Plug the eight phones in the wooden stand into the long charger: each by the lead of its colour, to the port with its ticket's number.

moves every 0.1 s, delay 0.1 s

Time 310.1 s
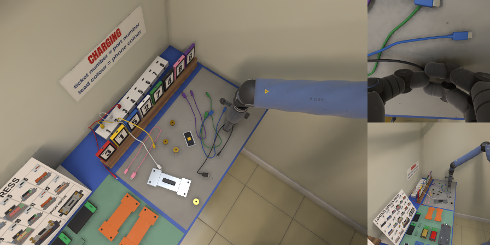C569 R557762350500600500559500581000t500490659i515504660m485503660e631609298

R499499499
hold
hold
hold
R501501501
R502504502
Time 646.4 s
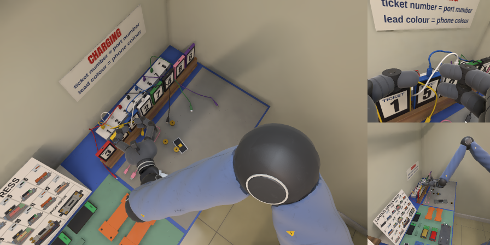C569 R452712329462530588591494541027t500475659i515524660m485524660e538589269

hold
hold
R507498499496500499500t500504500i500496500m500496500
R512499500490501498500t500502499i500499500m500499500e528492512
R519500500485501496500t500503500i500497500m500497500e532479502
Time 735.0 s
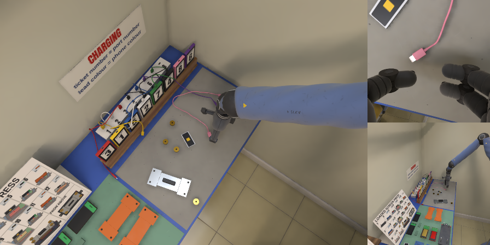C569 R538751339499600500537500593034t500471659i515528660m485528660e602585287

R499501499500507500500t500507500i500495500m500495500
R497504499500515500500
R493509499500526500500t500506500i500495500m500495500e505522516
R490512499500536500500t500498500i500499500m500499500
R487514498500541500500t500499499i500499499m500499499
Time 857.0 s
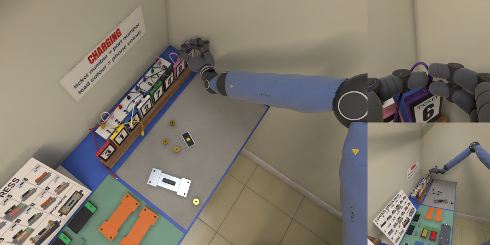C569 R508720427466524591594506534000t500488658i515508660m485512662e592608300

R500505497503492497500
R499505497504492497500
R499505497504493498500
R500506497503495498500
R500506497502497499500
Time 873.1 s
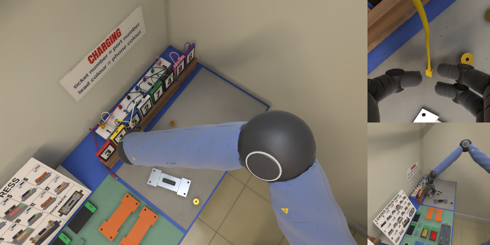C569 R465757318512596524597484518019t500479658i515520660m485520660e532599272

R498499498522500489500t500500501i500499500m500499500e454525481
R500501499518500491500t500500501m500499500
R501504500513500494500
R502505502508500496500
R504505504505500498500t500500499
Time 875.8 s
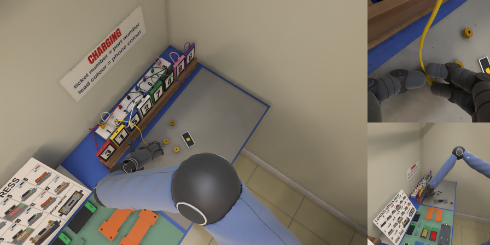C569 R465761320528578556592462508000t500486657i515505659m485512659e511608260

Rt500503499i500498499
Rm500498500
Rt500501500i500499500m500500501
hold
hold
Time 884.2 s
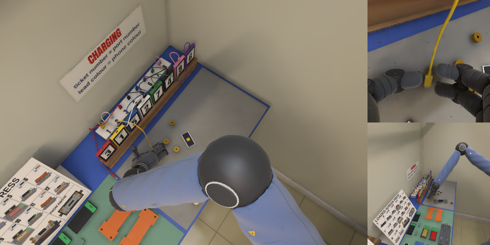C569 R467761316512581558588465531017t500480658i515519660m485519660e522602267

R502502502
hold
hold
hold
hold
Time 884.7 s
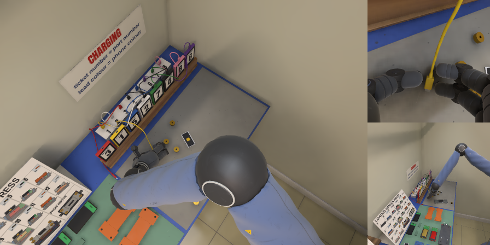C569 R467762317512581558588465531018t500479659i515519661m485520661e521603267

hold
hold
Rt500501499i500499499m500498499
R502498500t500505499i500494499m500494499
R503497501
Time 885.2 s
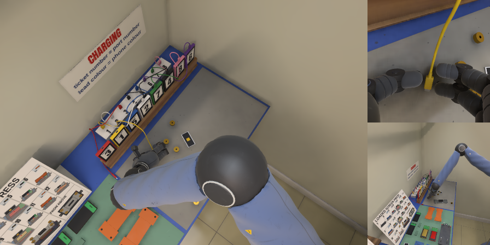C569 R467762317512581558588465531016t500480659i515519660m485519660e522603267

Rt500504500i500495500m500495500
Rt500503500i500495500m500495500
Rt500503500i500495500m500495500
Rt500498500i500495500m500501500
Ri500495500
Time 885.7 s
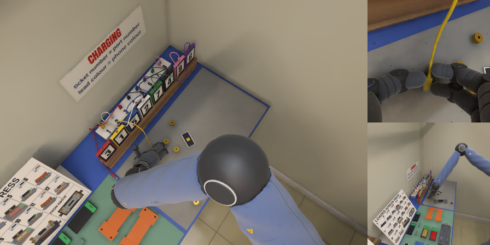C569 R468762317512581558588465531005t500485659i515511661m485513661e522603267

Ri500494499m500501499
Ri500494500
Rt500501500i500499500
Rt500504499i500499499m500498499
Rt500506498i500498498m500496499
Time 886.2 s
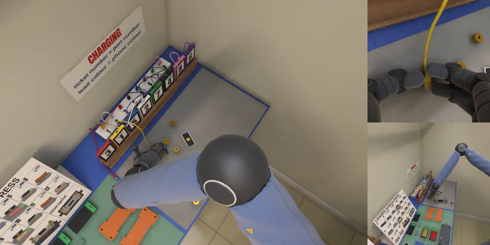C569 R468762317512581558588465531004t500483659i515506661m485514660e522603267

R501497499m500496499
R501495499t500504498m500497499
R501491499500499501500i500497498m500497499
R500488499500497502500
R498485498499494503500
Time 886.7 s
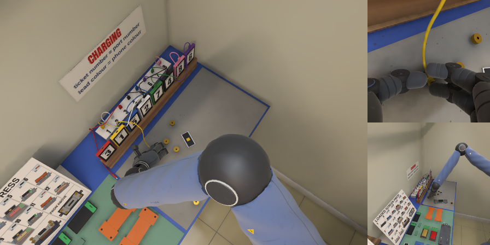C569 R467760317510581558588466532000t500486658i515505659m485511659e524601268

R497484498499491505500t500504498i500497499
R497485499499492505500
R498489499499494504500m500497499
R499494499
hold
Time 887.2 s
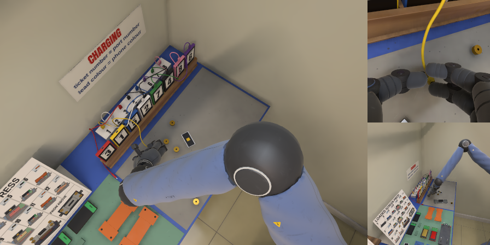C569 R465754317497582557586473543000t500486658i515504660m485511659e534595271

hold
R501498499500499500500
R502498499500500500500
R502499500497504501500
R502502500493508501500
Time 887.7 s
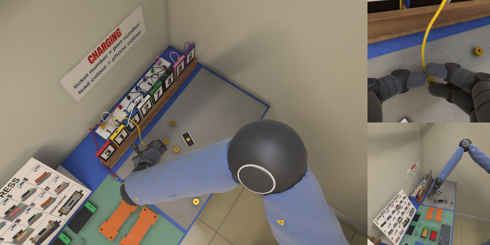C569 R465754317498582557586473543000t500486658i515504660m485510659e535595272

R503507501488515500500
R503510501485520500500
R502510500486517500500
R502509500490512499500
R502505499
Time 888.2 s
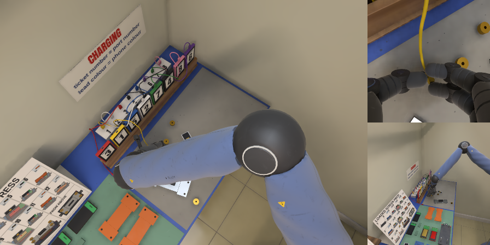C569 R466759317510593536595481523000t500486658i515504660m485510659e538604280

R501502499499502500500
hold
hold
hold
Rt500503498i500499499m500499500
Rt500498499i500507500m500504500
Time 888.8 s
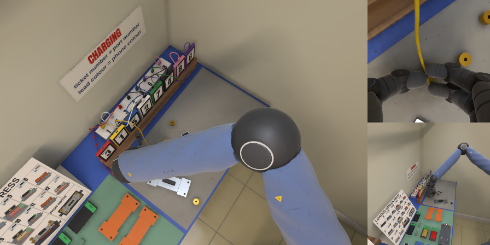C569 R467761317512593534596481520000t500486658i515504660m485510659e538605280

Rt500492500i500511500m500510501
Rt500490501i500516501m500512501
Ri500513501
hold
Rt500499500m500501500
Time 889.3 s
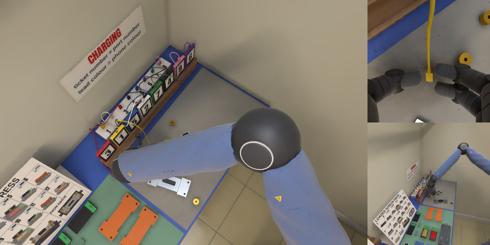C569 R467761317512593534596481520021t500477659i515520660m485522660e538605280

hold
hold
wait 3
R501497498501499500500
R502496496503496499500
R503494493506493498500
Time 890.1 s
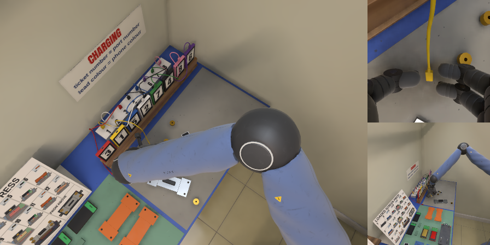C569 R467761316511593536595480522023t500476659i515522660m485522660e537604279

R503491490510490496500
R503490490510489496500
R503492492508491497500
R503495496505495498500
hold
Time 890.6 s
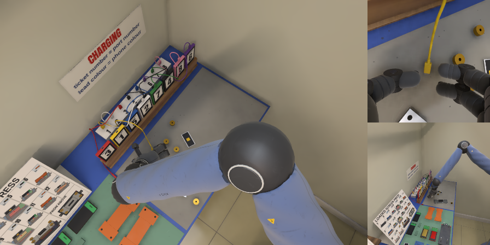C569 R468757313510586550589470533023t500476659i515522660m485522660e530599271

hold
hold
hold
R500498502504500500500t500502499i500499499
R499500505507500499500t500504499i500497499m500498499
R497503507510501499500t500502500i500499500m500499500
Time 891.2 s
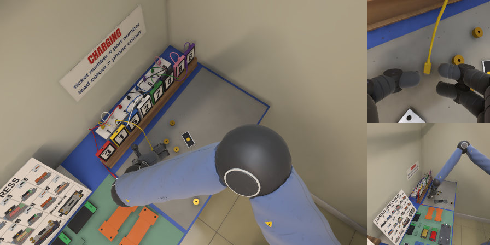C569 R467757314510584553589469532022t500477658i515522660m485522660e526599268

R496505508512501499500t500502499i500498499m500498499e472519490
R498506508509500499500t500503499i500497499m500497499e482523500
R501506508505500500500e492520507
R502503506t500498501i500501501m500501501e496514506
R502501503t500497501i500501501m500501501e496509503
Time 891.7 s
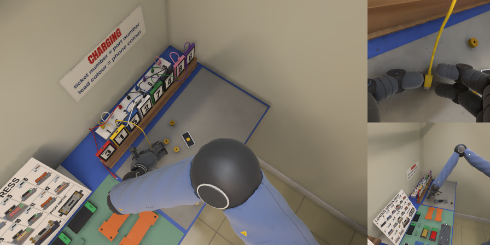C569 R466761319512576564589463527014t500482657i515518659m485519659e519606267

R501500500501500500500e496507502
hold
hold
hold
Rt500505500i500496500m500496500
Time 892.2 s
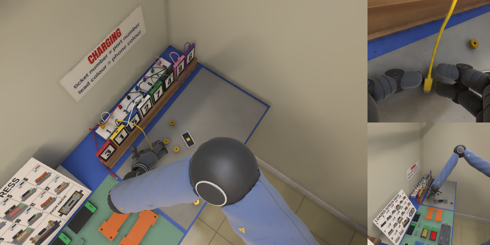C569 R466761319512575565589463526019t500479658i515519660m485520660e519607267

R501497498i500495500m500495500
Rt500505500
Rt500503500i500495500m500495500
Rt500503500i500495500m500495500
Rt500503500i500495500m500495500
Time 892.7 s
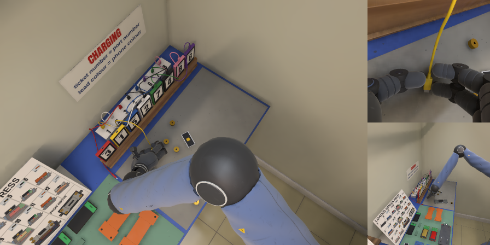C569 R466761319512575565589463526006t500485658i515513660m485513660e519607267

Rt500504500i500495500m500495500
Rt500499500i500501500m500499500
Rt500502498i500499499m500497498
Rt500504497i500498498m500495497
Ri500496499
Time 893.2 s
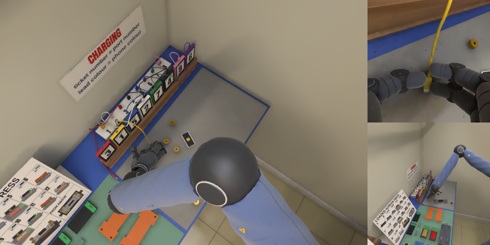C569 R466761319512575565589463526003t500485659i515509659m485512661e519607267

hold
Rt500505498i500499500
hold
hold
R502495499498499501500t500506496i500498499m500493496
R502490498496499503500t500508495i500497498m500491495
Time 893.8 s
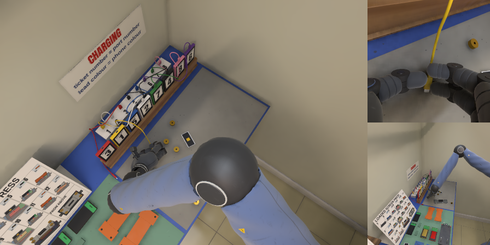C569 R466761319512575565589463527001t500486659i515507659m485513661e520606268

R501483496492497504500t500509495i500496498m500490495e526484510
R500477494488494504500e532474506
R499473491487491504500e534468502
R498472490487489503500e538474507
R497472489487487502500e543481514
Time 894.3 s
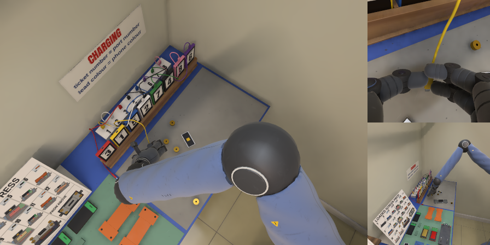C569 R465751316501586551587475542000t500488658i515503657m485514662e538591270

R498472491489486504500e546486517
R499471493493486507500e547487515
R499470493495486509500e547488513
R499467493499487512500e548489512
R499465495504487515500
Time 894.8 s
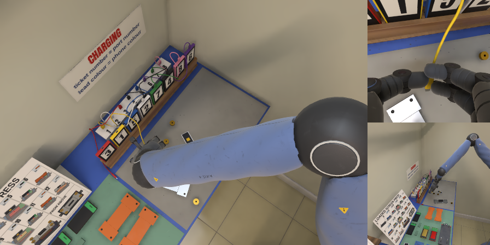C569 R463737311479591536575491566000t500488658i515503657m485514663e565581276

R498466497507488518500
R494465500511490520500
R489465503515492522500
R483466507517494523500i500499500m500487493
R479471511519496523500
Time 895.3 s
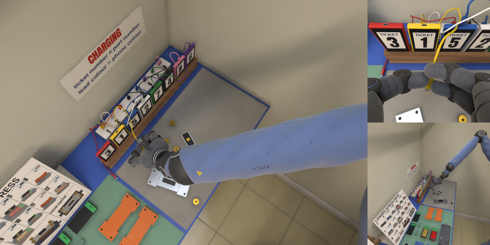C569 R458718312443569545562501578000t500489657i515503657m485514663e586579280

R473481517520499523500
R468492521519502521500e480543529
R466503523516503518500
R469510522513503514500
R477512518509502510500t500506498m500487492
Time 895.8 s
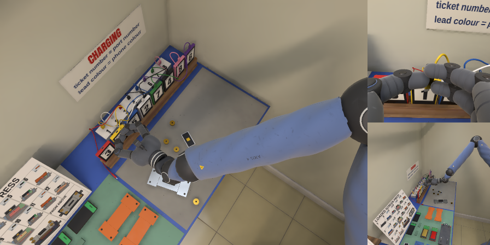C569 R441712323426529561563497578000t500489657i515503657m485514663e578599293

R485510512505501506500
R491506507503500504500
R495503504
R498501501
Rt500508496i500498500m500487493
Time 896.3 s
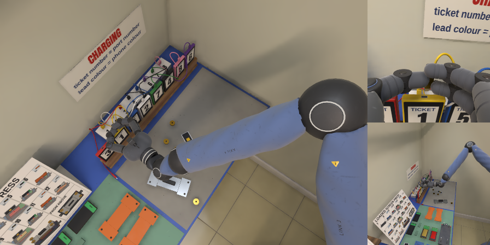C569 R435716328425519564564497576000t500489658i515503657m485514663e571606295

hold
hold
hold
R501499499501502499500t500509495i500496498m500484491
R500499498502505498500t500512492i500494496m500481488
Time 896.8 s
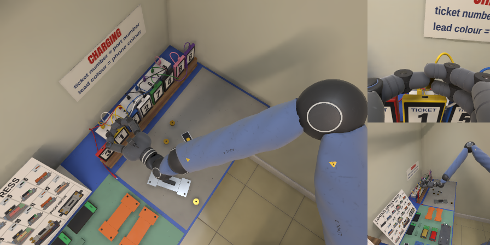C569 R434716328425519564564497576000t500490658i515503658m485515664e571607296

R500499497503508497500t500512492i500493496
R500499496504510496500
R500499496505511495500t500510496
R500499496504510495500t500507498i500495498m500484489e500565524
R500499496504509497500e494564519
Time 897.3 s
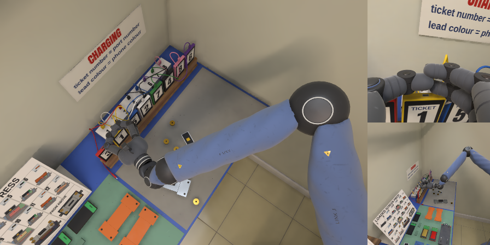C569 R434717328437520575575487565000t500495653i515502656m485511664e574629306

R500499496505509497500t500507498i500493498m500484488e491568515
R500500497505509497500e489578514
R500500497504509498500
R500500497504507499500
R501499497503505499500
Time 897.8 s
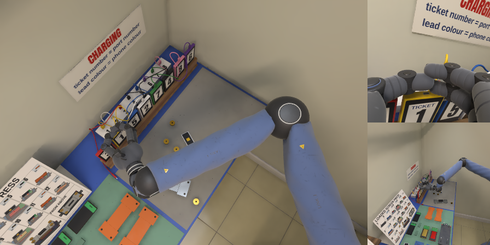C569 R434718327449518584582479554000t500496653i515503656m485511664e570665312

hold
hold
R502497498
hold
hold
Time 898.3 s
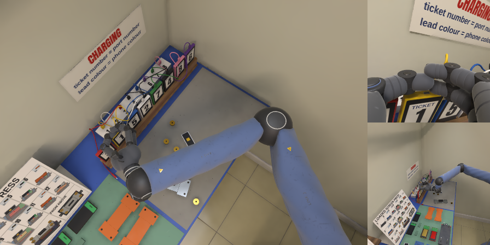C569 R434718327452517586583477551000t500496653i515503656m485511664e568673312

hold
R503497497
R504497496
hold
hold
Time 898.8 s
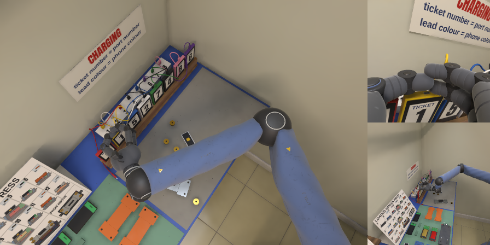C569 R434718326452516586583477551000t500496653i515503656m485511664e568674312

R502498498
R503497497t500505499i500494498m500487492
R506495495t500496502i500504501m500497495
R509492493499500500500t500484506i500511502m500510498
R512489492497499498500t500483507i500518504m500511498
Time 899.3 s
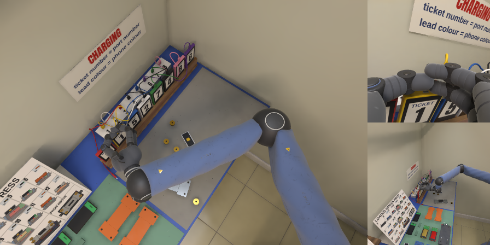C569 R435717325452517586583478551000t500492654i515506657m485513663e568675312

R512487492494498496500t500483504i500516503m500511496
R511486493490498494500i500511502m500506498e509452500
R509486495487497493500t500496499e514436499
R507486497485496492500t500499500i500502500m500501500e522430497
R506485500483495491500
